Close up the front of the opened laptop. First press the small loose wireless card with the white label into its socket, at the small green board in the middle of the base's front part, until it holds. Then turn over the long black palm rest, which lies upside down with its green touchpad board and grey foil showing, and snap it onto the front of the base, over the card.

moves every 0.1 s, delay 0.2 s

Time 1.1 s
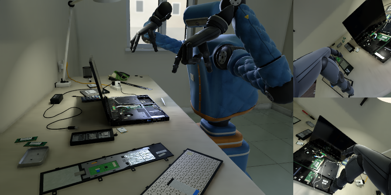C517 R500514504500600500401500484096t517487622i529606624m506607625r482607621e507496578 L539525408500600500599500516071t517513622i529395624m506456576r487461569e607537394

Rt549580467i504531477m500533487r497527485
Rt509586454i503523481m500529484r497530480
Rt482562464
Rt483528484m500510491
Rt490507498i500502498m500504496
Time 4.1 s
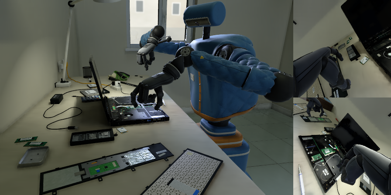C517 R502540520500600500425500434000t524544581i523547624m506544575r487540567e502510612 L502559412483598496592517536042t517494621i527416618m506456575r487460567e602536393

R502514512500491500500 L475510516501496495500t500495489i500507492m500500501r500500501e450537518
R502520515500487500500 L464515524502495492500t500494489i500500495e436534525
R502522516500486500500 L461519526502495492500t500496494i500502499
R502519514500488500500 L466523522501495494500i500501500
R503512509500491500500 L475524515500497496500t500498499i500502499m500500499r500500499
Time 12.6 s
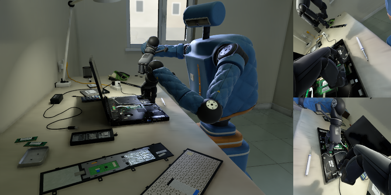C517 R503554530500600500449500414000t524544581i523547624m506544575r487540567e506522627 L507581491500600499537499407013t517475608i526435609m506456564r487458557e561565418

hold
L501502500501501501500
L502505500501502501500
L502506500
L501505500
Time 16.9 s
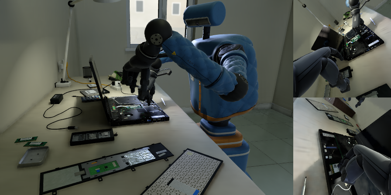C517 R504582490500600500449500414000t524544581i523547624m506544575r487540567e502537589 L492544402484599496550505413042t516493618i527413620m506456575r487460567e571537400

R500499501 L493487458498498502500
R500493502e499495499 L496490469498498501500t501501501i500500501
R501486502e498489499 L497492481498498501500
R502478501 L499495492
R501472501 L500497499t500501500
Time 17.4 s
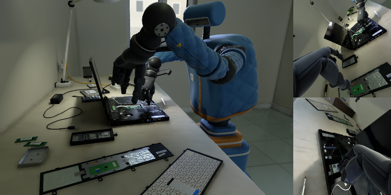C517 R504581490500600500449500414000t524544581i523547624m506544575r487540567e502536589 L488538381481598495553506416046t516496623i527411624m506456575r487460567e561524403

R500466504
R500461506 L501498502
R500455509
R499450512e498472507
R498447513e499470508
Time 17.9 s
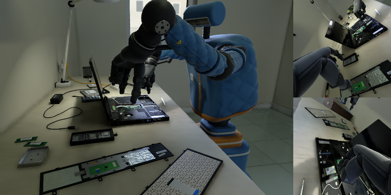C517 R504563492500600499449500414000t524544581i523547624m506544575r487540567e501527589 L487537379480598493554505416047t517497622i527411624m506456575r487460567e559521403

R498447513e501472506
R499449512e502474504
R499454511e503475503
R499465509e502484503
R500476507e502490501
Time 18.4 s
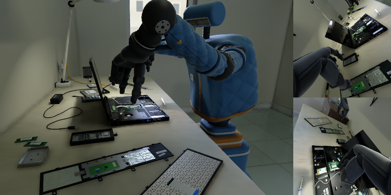C517 R503536498500600499449500414000t524544581i523547624m506544575r487540567e501512593 L487537379480598493554505416047t517497622i527411624m506456575r487460567e559521403

R501489504
hold
hold
hold
R501498501
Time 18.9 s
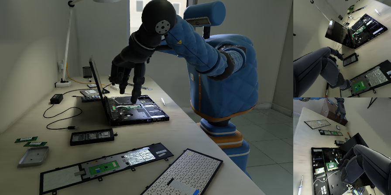C517 R503528500500600500449500414000t524544581i523547624m506544575r487540567e502506594 L487537379480598493554505416047t517497622i527411624m506456575r487460567e560521403

hold
L502498503
L502498504
hold
hold
hold
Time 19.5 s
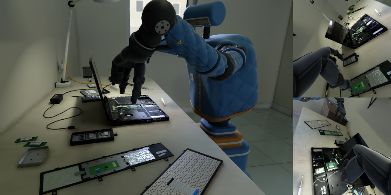C517 R503528500500600500449500414000t524544581i523547624m506544575r487540567e502506594 L487537379480598493554505416047t517497622i527411624m506456575r487460567e560522403

R500501501 L501500501
R500507501e496517495 L501506501e494508501
R499514501e492529492 L500514502e492520500
R499520501500500499500e490534492 L499521502e492528499
R500522501e490534493 L500523502500500499500e494529498
R501521501e491532493 L502521502e495529497
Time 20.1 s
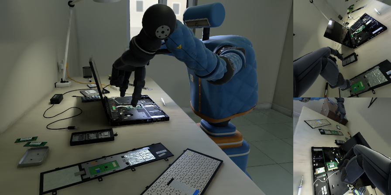C517 R502531500500600500449500414000t524544581i523547624m506544575r487540567e500512593 L487541379480598493554505416047t517497622i527411624m506456575r487460567e559526403

R501519501e491529493 L502518502e494527497
R501518501e491527494 L501518501e494526498
R501518501e491526494 L501518501e494526498
R501519501e491527494 L501518502e494527497
R501519501e491527493 L501518502e494527497
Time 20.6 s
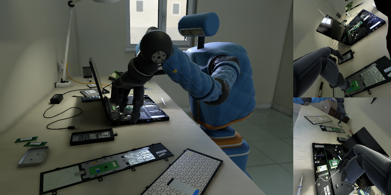C517 R502544500501600500449500414000t524544581i523547624m506544575r487540567e495529590 L487553379481598493554504416047t517497622i527411624m506456575r487460567e557543401

R501517501e491526493 L501517502e494526497
R502517501e491526493 L502517501e495526497
R502518501e491526493 L502517501e495526497
R502518501e491527492 L502518502e495527497
R502517502e491527492 L502516502e495526497
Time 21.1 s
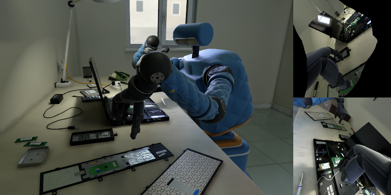C517 R502555500501600500449500414000t524544581i523547624m506544575r487540567e490543586 L487564379481598493554504416047t517497622i527411624m506456575r487460567e556558399

R502513502e491524491 L503511502500500501500e494523497
R503506501500500501500e494516491 L503505502e494516498
R503500501e498508494 L503499501
hold
L501498502
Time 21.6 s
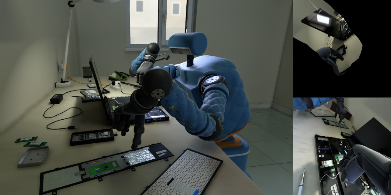C517 R502563500501600500449500414000t524544581i523547624m506544575r487540567e485555581 L487573379480598493554505416047t517497622i527411624m506456575r487460567e554571397

hold
hold
Rt500501501i500502501 L501499501
Rt499501510i501513504m500500508
Rt497487533i503530505m500510529
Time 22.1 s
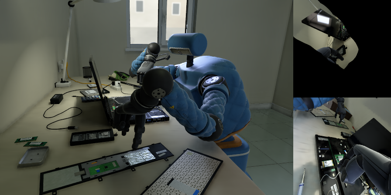C517 R503563500500600500449500414000t524544581i523547624m506544575r487540567e485555581 L487572379480598493554505416047t517497622i527411624m506456575r487460567e554571397

R501499501t495460541i504547501m500538545
Rt495449528i504543496m500560537
Rt497459509m500544518
Rt498478498i501513496m500524501
Rt499490498m500511499
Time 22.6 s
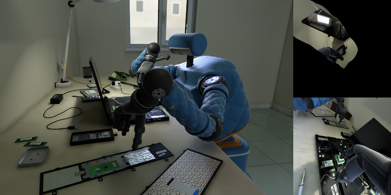C517 R503563500500600500449500414060t519510624i528593627m506579623r487540567e485555581 L487572379480598493554505416047t517497622i527411624m506456575r487460567e554571397

hold
hold
L497500499
L492502495e493493502
L485505491500500501500e491486501
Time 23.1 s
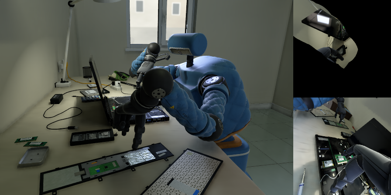C517 R503563500500600500449500414096t517487622i529601625m506607625r487540567e485555581 L487572379480598493554505416047t517497622i527411624m506456575r487460567e554571397

L480507486e487480503
L478508484
L478508485499500501500
L483505489
L489502493
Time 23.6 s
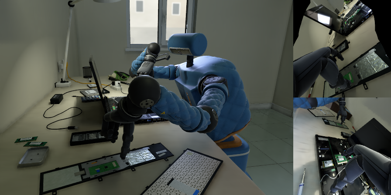C517 R503563500500600500449500414096t517487622i529601625m506607625r487540567e485555581 L478576373480598494554506416047t517497622i527411624m506456575r487460567e548563398

L495500498
hold
hold
hold
hold
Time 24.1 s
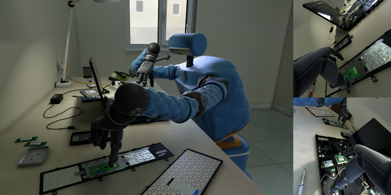C517 R503563500500600500449500414096t517487622i529601625m506607625r487540567e485555581 L472578369479598493554505416047t517497622i527411624m506456575r487460567e541553403

hold
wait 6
L503503503499499501500
L505508503
L505511502499499500500
L503510503
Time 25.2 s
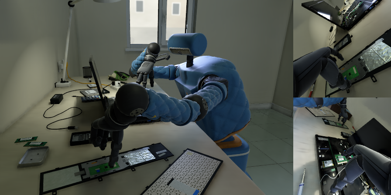C517 R503563500500600500449500414096t517487622i529601625m506607625r487540567e485555581 L472579369479597492555505416047t517497622i527411624m506456575r487460567e542556402

L502507503
L502504502
L502501502
hold
hold
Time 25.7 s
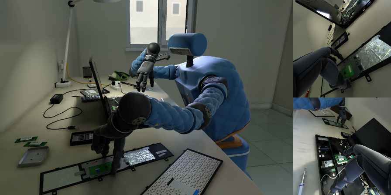C517 R503563500500600500449500414096t517487622i529601625m506607625r487540567e485555581 L473584369479597491555504417047t517497622i527411624m506456575r487460567e545562400

hold
hold
L501500502
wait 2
L501500501
Lt500499499i500502498
Lt500495494i500505493
Lt500495497i500503500
L502499502t500492500i499508501m500500498r500500498
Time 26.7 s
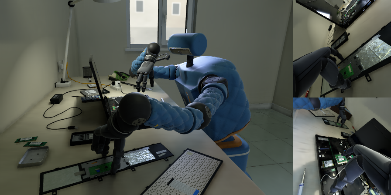C517 R503563500500600500449500414096t517487622i529601625m506607625r487540567e485555581 L473584369478597491555505417047t517497622i527411624m506456575r487460567e545562400

Lt501488502i499514501m500500497r500500497
L501500502t501486501i499515499m500500497r500500497
L501501502t501482499i499518498m500500497r500500497
Lm500500497r500500497
Lt501482498m500500497r500500497
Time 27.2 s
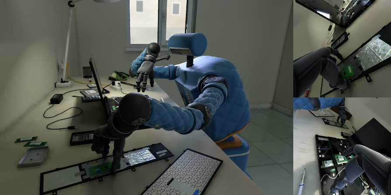C517 R503563500500600500449500414096t517487622i529601625m506607625r487540567e485555581 L473584369479597491555505417042t517494621i527414622m506456572r487460564e545562400

Lm500500497r500500497
Lm500500497r500500497
hold
Lm500500497r500499498
hold
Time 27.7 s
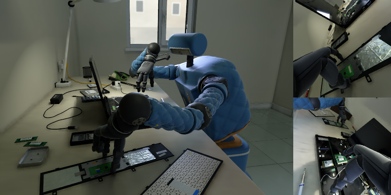C517 R503563500500600500449500414096t517487622i529601625m506607625r487540567e485555581 L473584369479597491556505417041t517493622i527414622m506456567r487460559e545562400

hold
Lm500499499r500499499
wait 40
Lt502483498r500499500
hold
hold
hold
hold
hold
hold
hold
hold
hold
hold
hold
hold
hold
hold
R501498501 L501500502
R500493504e499492507 L501499502
R500486507e499481513 L501497502
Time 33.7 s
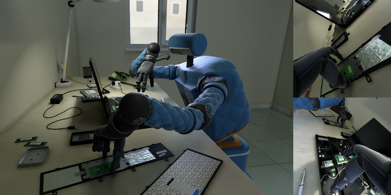C517 R503563500500600500449500414096t517487622i529601625m506607625r487540567e485555581 L473584369479597491555504417042t517493622i527414622m506455564r486457557e545562400

R499477511e500471519 L502491502
R498470513499501498500e502467523 L502483502
R497466512498503496500e505465522 L503475504501500501500
R497466508496505493500e506470519 L504468507501501502500
R497471501495506490500e504483510 L505462511503503503500
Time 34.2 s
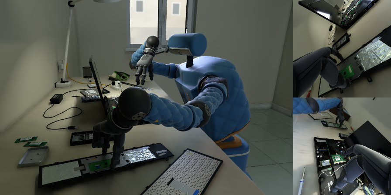C517 R502552504502600499448500415096t517487622i529601625m506607625r487540567e486543588 L473580369479597491555505417042t517493622i527414622m506455564r486457557e544560400

R496476495494508487500e502493502 L505458516505504505500
R496478492493509486500e500500496 L505457521507505507500
R496479491493510486500 L507459525509506509500
R496480491493510486500 L507462528510507510500e504501498
R497479492492509486500 L509465530511508510500e510503495
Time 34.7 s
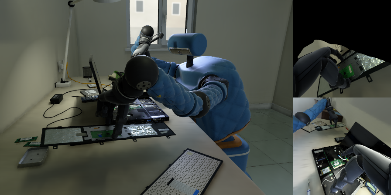C517 R500538502523596487437504422096t517487622i529601625m506607625r487540567e488533592 L475559377469595502548517414042t517493622i527414622m506455564r486457557e543552401

R498480492492509486500 L509465531512508511500e511504494
R497481492493510485500 L509467531512508511500e506507496
R496480491493510485500 L509467532512508511500e502510499
R497480492493509486500 L509467532512508511500
R498480492493509486500 L509467531512509511500
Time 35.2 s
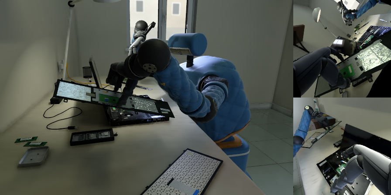C517 R498527496544584468426513434096t517487622i529601625m506607625r487540567e488532590 L479540393454585526530543415042t517493622i527414622m506455564r486457557e548555398

R497481491493510486500 L508468531512509511500t500494499
R501500502500500501500 L501500500499500500500t498517500i501485498m500501511r500503510
R503507506503495507500 L498513487494496495500t498515497i501485499
Lt499508501i501494500m500500507r500501506
Lt500491499i499509498m500500498r500499498
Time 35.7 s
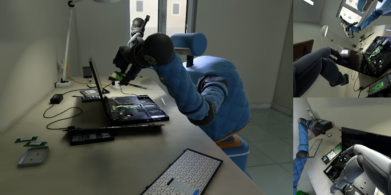C517 R498522493551575458423519440096t517487622i529601625m506607625r487540567e489532588 L481531402448576539518554418029t517485621i526423619m506457570r487460562e548558399

Lt501486499i499514497r500500497
Lm500500497r500500497
Lt501496499i500503499m500500497r500500497
Lt499516499i501485500m500500505r500500504
Lt499514501i501487501m500500505
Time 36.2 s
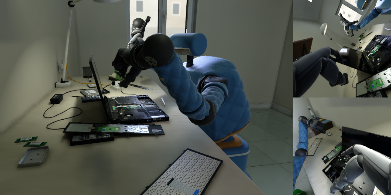C517 R498522493551576459423519439096t517487622i529601625m506607625r487540567e489532588 L481531402448576538519554418017t518477619i526431617m506456570r487460563e548558398

Lt499506502i500496500m500500502r500500502
Lt500505498i500496500m500499501r500500502
Lt500502500i500499500r500500501
Lt500498499i500502499m500500499r500500499
Lt501493500i500507499m500500497r500500497
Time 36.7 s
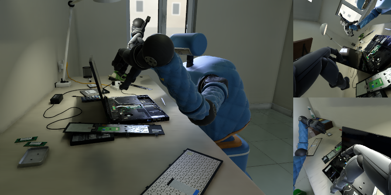C517 R498522493551576459423519439096t517487622i529601625m506607625r487540567e489532588 L481531402448577538519554418036t517490619i527419617m506456574r487460566e548558398

Lt501495499i500504499r500500497
Lt500505498i501494501m500500503r500500502
Lt500506497
Lm500500503
Lt500502499
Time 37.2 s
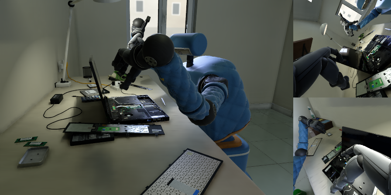C517 R498522493551576459423519439096t517487622i529601625m506607625r487540567e489532588 L481531402448577538519554418031t518486618i527422616m506456572r487460564e548558398

hold
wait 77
R502497502 L501499502
R502494502e501501497 Le500499501
R502491502e502500495 L501499501e502497501
R503489501e503498495 L501499501e503495502
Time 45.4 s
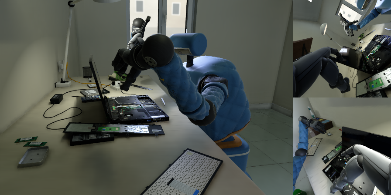C517 R498521493551576459423519439096t517487622i529601625m506607625r487540567e489532588 L481532402448577538519554418039t517491616i527416617m506456575r487460567e548558398

R502487501e504495495 Le503495503
R502484501500500501500e506492496 Le504493503
R501483501e507490497 Le505492503
R502481501e507488497 Le506490503
R501480502e508487496 Le506490504
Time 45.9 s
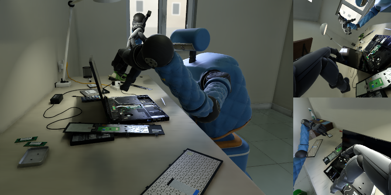C517 R498514493550576459423518439096t517487622i529601625m506607625r487540567e491529586 L481532402448576538518554418039t517491616i527416617m506456575r487460567e551555399

R501479501e509485496 Le506489504
R501478501e509484496 Le506489504
R501478501e509484496 Le505489504
R500478501e509484495 Le504489505
R501479501e509485496 Le504488505
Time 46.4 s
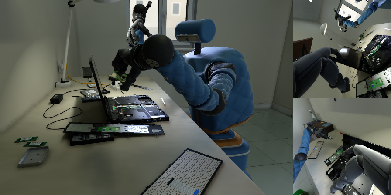C517 R499503494550576459423519439096t517487622i529601625m506607625r487540567e496520584 L481532402448576538518554418039t517491616i527416617m506456575r487460567e555550400

R501481502e508486497 Le504487505
R500481502e508486497 Le504487505
R500482501e508486496 Le503487505
R500484501e507487496 L502498501e503487505
R501486501e507489497 Le503486505
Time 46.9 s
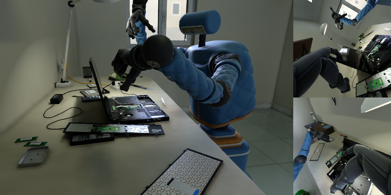C517 R498494494550576459423519439096t517487622i529601625m506607625r487540567e500510582 L481532402448576539518554418039t517491616i527416617m506456575r487460567e559543402

R500488501e506491497 Le502487505
R500491501e505494496 Le500490504
R500494501500500499500e503498496 L501498502
R500496501e502501496
Re501502497
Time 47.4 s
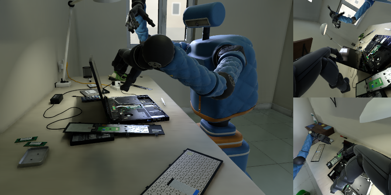C517 R498487493551576459423519439096t517487622i529601625m506607625r487540567e504504580 L481532401448576538518554418039t517491616i527416617m506456575r487460567e562537403

hold
R501498502
hold
hold
hold
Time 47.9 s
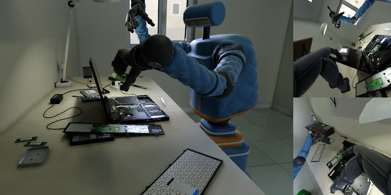C517 R498487493551576459423519439096t517487622i529601625m506607625r487540567e504505579 L481532402448577538518554418039t517491616i527416617m506456575r487460567e562536404

L503502505499500498500t500502502i500498502
L505508509496500496500t499503504i500497504
L507515514493501493500t500501503
L508521518491502491500t500501502i500498502
L509526521490502489500t500502503i500498503
L511528522489502488500i500498503
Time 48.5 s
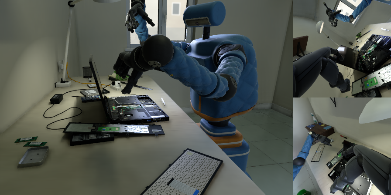C517 R498487493551576459423519439096t517487622i529601625m506607625r487540567e504504579 L483536404453582534521548415043t517494619i527413621m506456575r487460567e564539403

L511528523488503488500t500502503i500498503
L510528523489503488500t500501502
L510528522489502489500t500502501i500498501
L510528522489502489500t500503500
L509528520490502489500i500499500
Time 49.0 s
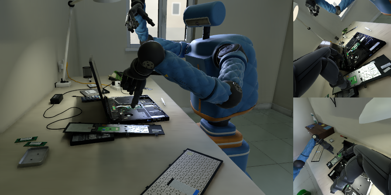C517 R498487493551576459423519439096t517487622i529601625m506607625r487540567e504504579 L488552415474595517525523406048t517497623i528410625m506456575r487460567e569545402

L507528517491502491500
L505527512494501494500
L503524507497501497500
L501518503
L500511501500500500500
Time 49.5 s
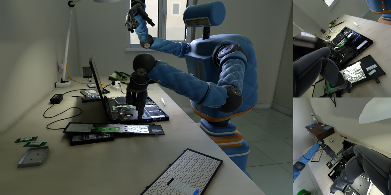C517 R498487493551576459423519439096t517487622i529601625m506607625r487540567e504504579 L493568423490600500524503403051t516500623i528408625m506456575r487460567e570549403

hold
L501500501
L501498501
hold
hold
hold
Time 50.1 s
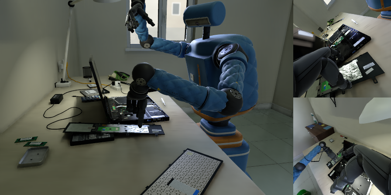C517 R498487493551576459423519439096t517487622i529601625m506607625r487540567e504504579 L493575424492600499524501403051t516500623i528408625m506456575r487460567e571551404

L500498500
hold
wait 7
L499504501
L498509500
L498513500
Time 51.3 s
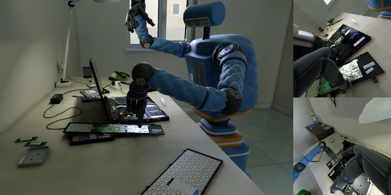C517 R498487493551576459423519439096t517487622i529601625m506607625r487540567e504504579 L493575424492600499524501403051t516500623i528408625m506456575r487460567e570551404

L499514501t500497500i500502500
L500512501500501500500t501494500i500503500m500500499
L500508501t501490500i500507500m500500497r500500498
L500504501t500499500i500501500m500500499r500500501
Lt500496500i500505500r500500499
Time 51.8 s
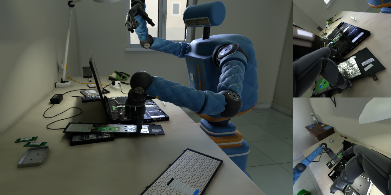C517 R498487493551576459423519439096t517487622i529601625m506607625r487540567e504504579 L492582424492600499524501403049t517498623i528409625m506456575r487460567e570554405

Lt500491500i499510501m500500498r500500498
L501503500t500489499i499513500m500500497r500500497
Lt500492499i499510500m500500497r500500497
R501499501 Lt500493499i499508500m500500497r500500497
Lt500492499i499509500m500500497
